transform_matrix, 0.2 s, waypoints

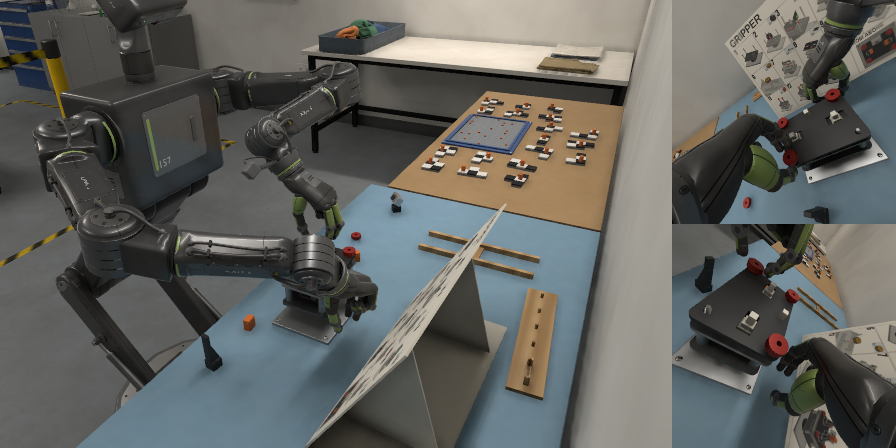R 582 -116 58, 0 0 -100, 11 99 0, 29, tips 15 25 125, 24 69 126, 6 69 126, -10 40 66, -21 39 60. L 452 0 139, 1 0 -100, -99 -15 0, 29, tips 15 -25 124, 24 -69 126, 6 -69 125, -10 -40 66, -21 -39 59. Base. Camera 930 -748 673, -43 75 -50, 87 49 -2
right matrix: -0.994 0.109 -0.001 0.582 0.109 0.994 0.004 -0.116 0.001 0.003 -1.000 0.058; gripper: 0.029; thumb: 0.015 0.025 0.125; index: 0.024 0.069 0.126; middle: 0.006 0.069 0.126; ring: -0.010 0.040 0.066; little: -0.021 0.039 0.060
left matrix: 0.155 -0.988 0.006 0.452 -0.988 -0.155 -0.005 0.000 0.006 -0.005 -1.000 0.139; gripper: 0.029; thumb: 0.015 -0.025 0.124; index: 0.024 -0.069 0.126; middle: 0.006 -0.069 0.125; ring: -0.010 -0.040 0.066; little: -0.021 -0.039 0.059
base: 0.000 0.000 0.000

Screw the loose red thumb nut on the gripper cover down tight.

right matrix: -0.994 0.109 -0.001 0.581 0.109 0.994 0.005 -0.116 0.001 0.005 -1.000 0.058; little: -0.022 0.039 0.060
left matrix: 0.536 -0.844 -0.001 0.452 -0.844 -0.536 0.003 -0.001 -0.003 -0.001 -1.000 0.139; gripper: 0.028; ring: -0.010 -0.040 0.065
